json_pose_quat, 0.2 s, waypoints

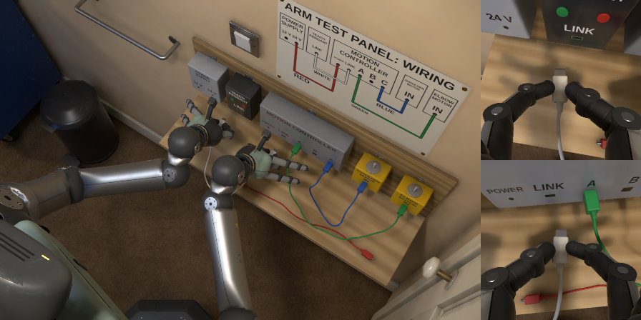R 655 78 148, 67 7 -74, 15 -99 5, 9, tips 0 -15 143, 23 104 128, 0 12 145, -23 99 133. L 624 241 151, 63 22 -74, 28 -96 -5, 9, tips 0 13 143, 23 -103 128, 0 -14 145, -23 -103 128. Base. Camera 227 -324 1395, 26 33 -91, 71 -70 -5
{"right": {"position": [0.655, 0.078, 0.148], "rotation": [0.005, -0.929, -0.080, -0.361], "gripper": 0.009, "thumb": [0.000, -0.015, 0.143], "index": [0.023, 0.104, 0.128], "middle": [0.000, 0.012, 0.145], "ring": [-0.023, 0.099, 0.133]}, "left": {"position": [0.624, 0.241, 0.151], "rotation": [0.073, -0.925, -0.126, -0.352], "gripper": 0.009, "thumb": [0.000, 0.013, 0.143], "index": [0.023, -0.103, 0.128], "middle": [0.000, -0.014, 0.145], "ring": [-0.023, -0.103, 0.128]}, "base": [0.000, 0.000, 0.000]}

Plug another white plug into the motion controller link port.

{"right": {"position": [0.673, 0.087, 0.141], "rotation": [0.007, -0.928, -0.082, -0.364], "gripper": 0.000, "thumb": [0.000, 0.010, 0.130], "middle": [0.000, -0.024, 0.122], "ring": [-0.023, 0.100, 0.131]}, "left": {"position": [0.648, 0.235, 0.143], "rotation": [0.063, -0.926, -0.088, -0.361], "gripper": 0.000, "thumb": [0.000, -0.011, 0.130], "index": [0.023, -0.104, 0.128], "middle": [0.000, 0.023, 0.122], "ring": [-0.023, -0.104, 0.128]}}
